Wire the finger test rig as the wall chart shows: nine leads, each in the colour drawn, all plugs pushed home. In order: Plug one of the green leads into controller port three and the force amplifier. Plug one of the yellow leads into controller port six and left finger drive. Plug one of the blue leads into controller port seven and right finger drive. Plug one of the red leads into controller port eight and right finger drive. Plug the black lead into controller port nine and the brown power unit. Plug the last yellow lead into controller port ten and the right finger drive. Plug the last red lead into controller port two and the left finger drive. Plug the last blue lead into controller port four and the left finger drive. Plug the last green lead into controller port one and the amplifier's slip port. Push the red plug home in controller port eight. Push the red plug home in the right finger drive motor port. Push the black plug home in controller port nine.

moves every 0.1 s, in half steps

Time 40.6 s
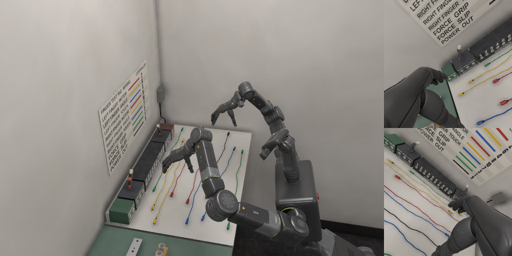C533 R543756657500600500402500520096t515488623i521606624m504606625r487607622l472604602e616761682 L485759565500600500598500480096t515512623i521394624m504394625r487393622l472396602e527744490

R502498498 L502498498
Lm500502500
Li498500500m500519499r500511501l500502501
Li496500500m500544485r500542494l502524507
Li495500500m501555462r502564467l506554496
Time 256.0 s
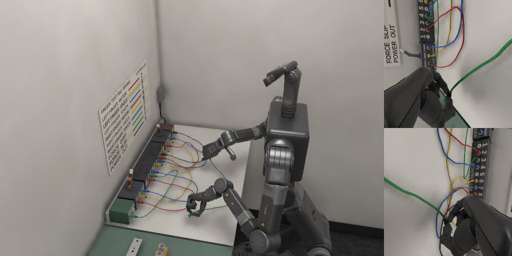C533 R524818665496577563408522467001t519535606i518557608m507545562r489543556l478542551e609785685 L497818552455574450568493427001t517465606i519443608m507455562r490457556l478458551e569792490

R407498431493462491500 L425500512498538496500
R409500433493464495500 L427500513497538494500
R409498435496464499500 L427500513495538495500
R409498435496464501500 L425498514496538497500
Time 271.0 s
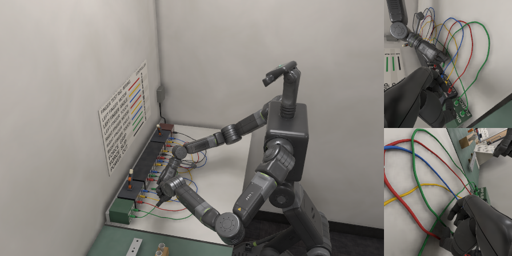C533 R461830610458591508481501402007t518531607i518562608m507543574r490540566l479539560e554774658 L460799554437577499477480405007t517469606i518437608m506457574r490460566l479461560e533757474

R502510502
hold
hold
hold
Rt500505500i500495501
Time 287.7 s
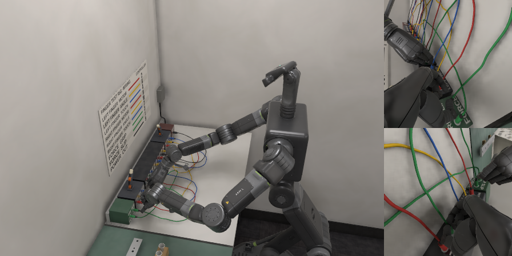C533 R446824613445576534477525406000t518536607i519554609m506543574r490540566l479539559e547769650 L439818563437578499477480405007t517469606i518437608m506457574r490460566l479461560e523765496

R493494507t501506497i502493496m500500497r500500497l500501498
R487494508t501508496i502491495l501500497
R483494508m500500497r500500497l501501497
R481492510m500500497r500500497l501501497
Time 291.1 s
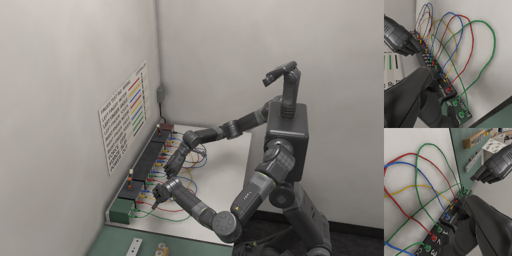C533 R471801612444576533477524406028t516517607i516577607m506543575r490540566l478539560e557773668 L457801555436577499477480405028t516483607i516423608m506457574r490460566l479461560e531758477

R530482500 L525476489
R512492502 L512490496
hold
hold
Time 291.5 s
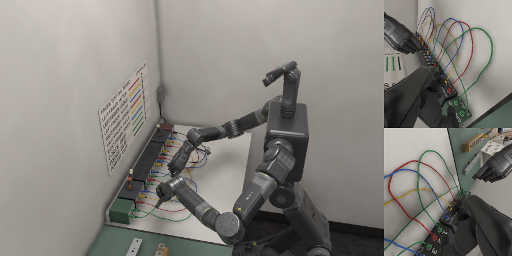C533 R474798612445576534477525406028t516517607i516577607m506543575r490540566l478539560e558773670 L460799553437577499477480405028t516483607i516423608m506457574r490460566l479461560e533756474

hold
hold
L504496501 B502496496
B509486486
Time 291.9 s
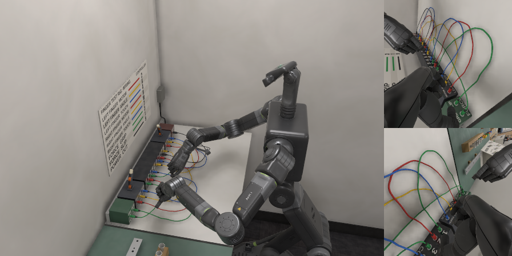C533 R474798612445576534477525406028t516517607i516577607m506543575r490540566l478539560e559773670 L460799554437578500476480405028t516483607i516423608m506457574r490460566l479461560e532756475

B517472473
B522463465
B522463465
B518471473
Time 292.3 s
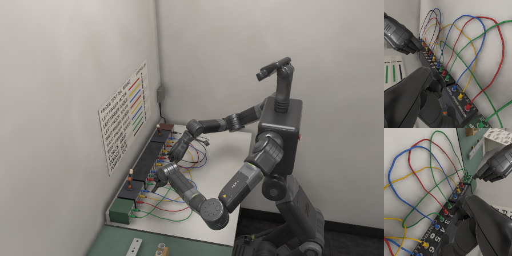C533 R473799640448576538468524408028t516517607i516577607m506543575r490540566l478539560e563773689 L454799583437578505468480408028t516483607i516423608m506457574r490460566l479461560e519757496

B509486486
hold
hold
hold
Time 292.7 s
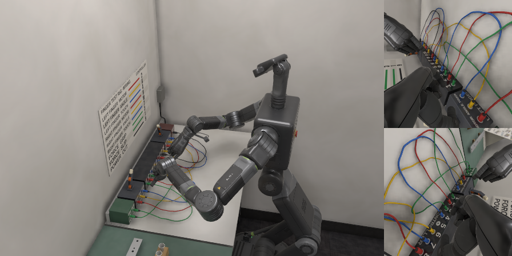C533 R474798645449576540466525409028t516517607i516577607m506543575r490540566l478539560e564773693 L453798589437577507466480408028t516483607i516423608m506457574r490460566l479461560e516756501

hold
hold
R501500510
hold
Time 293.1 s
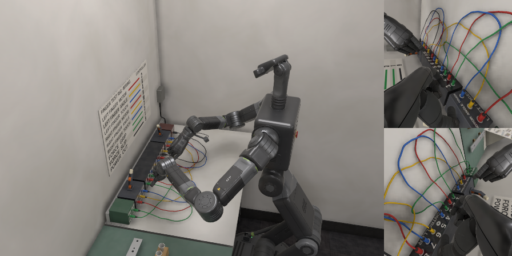C533 R473799647449576540466524409028t516517607i516577607m506543575r490540566l478539560e564773694 L453799590437578507466480408028t516483607i516423608m506457574r490460566l479461560e515756502

hold
hold
hold
R503498506t500502500i500498500 L504500512t500498500i500503500
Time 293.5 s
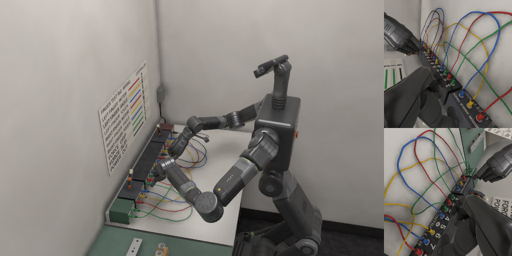C533 R474798645449576540466525409028t516517607i516577607m506543575r490540566l478539560e564773693 L453799589437578507466480408028t516483607i516423608m506457574r490460566l479461560e516756502

R501500510t501509499i501492500 L506502528502500502500t501492500i501508500
R503502520t502512499i502488500 L511508555507498505500t501488500i501512500
R502506532498498500500i502488500 L515514583509498507500t501489500i502512500
R504508550496498502500t501506500i501495500 L519518604511498509500i501505500
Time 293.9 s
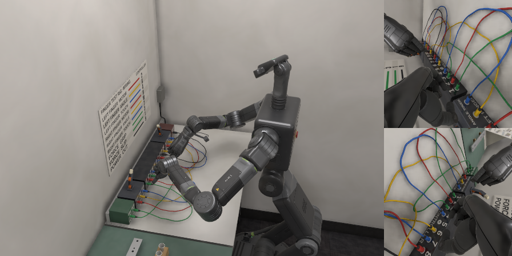C533 R474799649449576539467524409012t517528606i518566608m506543575r490540566l478539560e565773695 L454801599435576509467483407012t517473607i517434608m506457574r490460566l479461560e514761507

R504510562494496503500i500495500 L520518610511496511500i500505500
R505512568t500503500i500499500 L523520614511496511500t500496500i500503500
R503512570496496501500t499495499i500496499m500500499r500500499l501500499 L522520612511496511500t500502498i501507497m500500499r500500499l500499499
R505514570496496501500t500498500i500499500m500501500r499500500l501500500 L520520610511496511500t500502500i500501500m500500501r499500500l500499500
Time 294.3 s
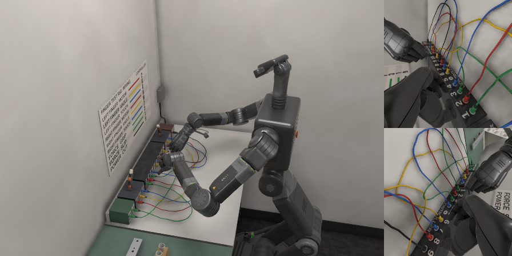C533 R474802662447577536469521408007t517531606i518562607m506543574r490540566l479539560e571771702 L457805621430571513470488405005t517468606i518440608m506457574r490460566l479461559e513771523

R503514570494496501500t500501500r499500500 L520520610513498510500t500499500i500501500m500500501
R505514570t500504499i500498499m500500499r500500499l500500499 L520520610513498510500t501493498i501505498m500500499r500500499l501500499
R503512570496498502500t500501500i500499500m499500500r501500500l500500499 L520520612513498510500t500499500i500499500m500499500r501500500l501500500
R503514570496496502500t500501500l500500499 L518520613511496511500t500499500
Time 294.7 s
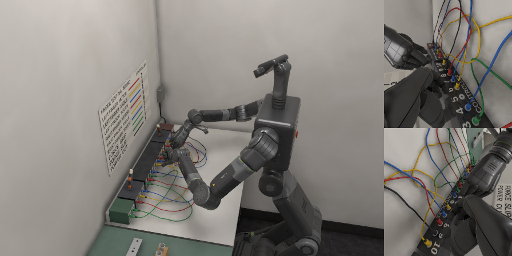C533 R474805676446578532470518406005t517532605i518560607m506544574r490540565l479539559e577770708 L460809644426564517473494404001t518466605i519443606m506457573r490460565l479461559e516779541

R503514570494496503500t501503499i501497499m500500499r500500499 L518520611511496511500m500500501r500500501
R503512570t501500500i500499500m500500501r500500501l500500501 L517520605511496511500
R503512568496496501500t500501501i500501501 L516520595511498509500
R502512566496496501500i499502501m500500501r500500501 L509522569509498507500
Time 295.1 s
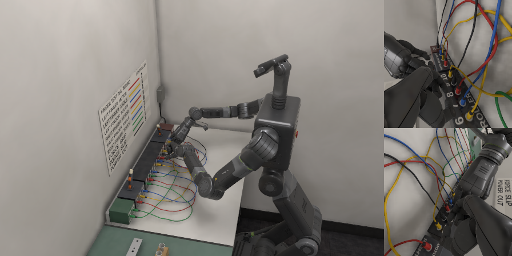C533 R474808690444578528473515405004t518532606i518559607m506543574r490540566l479539560e581768712 L463813666421558520475500403003t518466606i518439608m506456574r490460566l479461559e522784561

R502514566496496501500 L497522543
R502514564496498502500 L488524518502500504500
R502512562496498502500 L485520506
R503510552498498500500 L484522498
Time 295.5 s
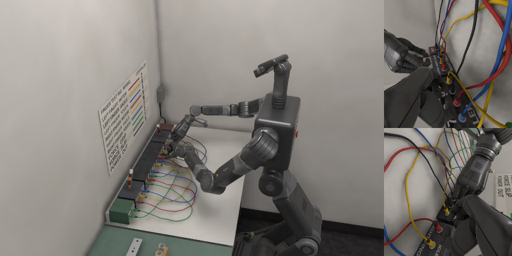C533 R474812703443578524474511404004t518533607i518561608m506544574r490540566l479539560e582767713 L461818672420556521476501403003t518466606i518439608m506456574r490460566l479461559e524784568

R503506540498498500500 L486518500
R501502524 L492514501
R502500512 L496506501
hold
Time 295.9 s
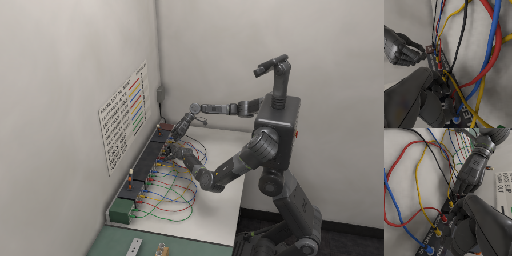C533 R474813709442578523475510404004t518533607i518561608m506544574r490540566l479539560e581766713 L459821673420556521476501403003t518467606i518439608m506456574r490460566l479461559e524783569

hold
hold
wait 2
R499496494 L499498494
hold
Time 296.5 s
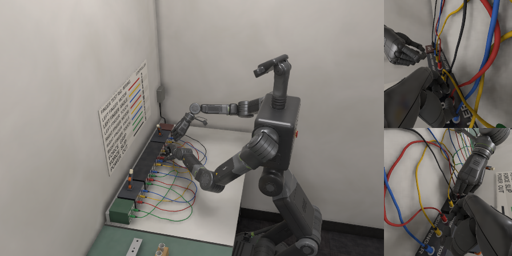C533 R474813709443578523475510404004t518533607i518561608m506544574r490540566l479539560e581766713 L459821672420556521476501403003t518467606i518439608m506456574r490460566l479461559e523783569

hold
hold
R502498498 L502500498
hold
L500504498
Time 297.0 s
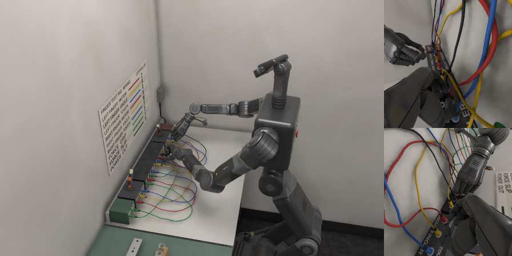C533 R474813709442578523475510404004t518533607i518561608m506544574r490540566l479539560e581766713 L459821672420556521476501403003t518467606i518439608m506456574r490460566l479461559e523783569

L499508496
L499508496
hold
hold
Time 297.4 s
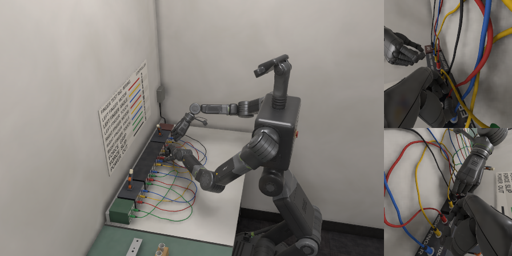C533 R474813709442578523475510404004t518533607i518561608m506544574r490540566l479539560e581766713 L459822672420556521476501403003t517466606i518439608m506456574r490460566l479461559e523783569

Lt501501501
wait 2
Lt501495500i501505500
hold
Lt500496500
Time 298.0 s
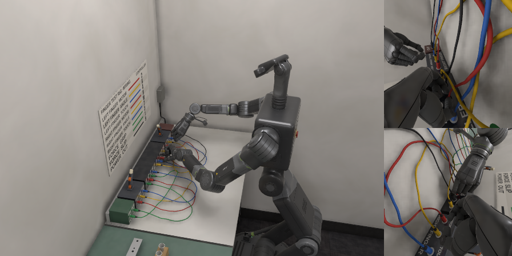C533 R474813709442578523475510404004t518533607i518561608m506544574r490540566l479539560e581766713 L459822672420556521476501403001t517465607i519442608m506457574r490460566l479461559e523783569

Li500505500
Lt501503500
Li500505500
Lt501499499i500502499
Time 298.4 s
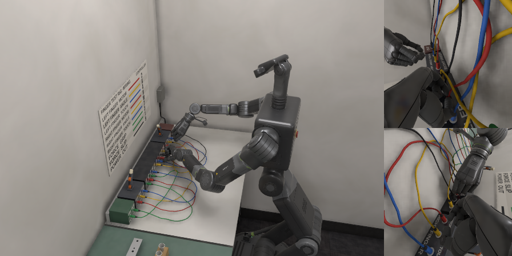C533 R474813709442578523475510404004t518533607i518561608m506544574r490540566l479539560e581766713 L459823672420556521476501403000t517466607i519447608m506457574r490460566l479461559e524783569

Lt502495498i501503498m500500498r500500498l500500499
Lt502492496i501505496m500500497r500500497l500500497
Lm500500497
Lm500500497r500500497
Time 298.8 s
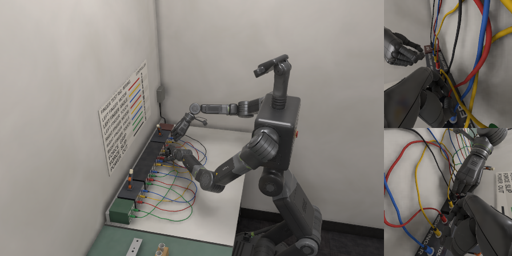C533 R474813709443578523475510404004t518533607i518561608m506544574r490540566l479539560e581766713 L459823672420556521476501403000t517464606i519447608m507456571r490460563l479460557e523783569

L499500496m500500497r500500497l501500498
Lm500500497l501499498
Lm500500497r500500497l500499498
L498500498m500500497l500500498
L496498499m500500497r500499497l500500498
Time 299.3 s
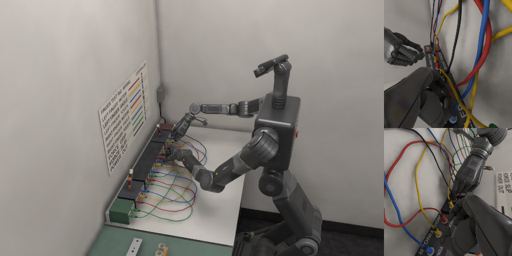C533 R474813709442578523475510404004t518533607i518561608m506544574r490540566l479539560e581766713 L459823672420556521476501403000t517465606i519447608m507456567r490460559l479460554e523783569

L492496499
L484496500i501506497m500500497l500499498
L482496498t501493497m500499498r499499498
L480498499
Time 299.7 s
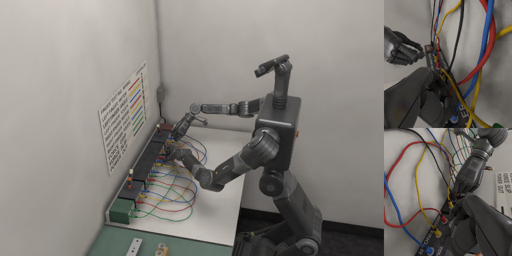C533 R475813709442578523475510404004t518533607i518561608m506544574r490540566l479539560e581766713 L458822672420556521475501403000t518465605i519447607m507456563r490459557l478459552e523782570

L481500496
L481500496m500499499r500498499l500499499
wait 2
R492504487 L487500496t500494499i501505498m500500501r500500501l500500501
R489510473 L493500495t499497500i500500499m500501505r500501504l501502504
